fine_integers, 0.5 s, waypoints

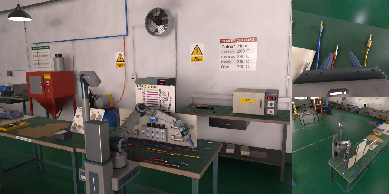R 586 -407 880, 16 -47 -87, -94 -33 0, 51. Base. Camera -1316 -1062 1625, 85 50 -16, 50 -87 -3
58635,-40724,87958,22632,-16081,6059,5100,0,0,0

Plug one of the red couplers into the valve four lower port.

60511,-40407,83772,22751,-16028,6041,4603,1,0,2
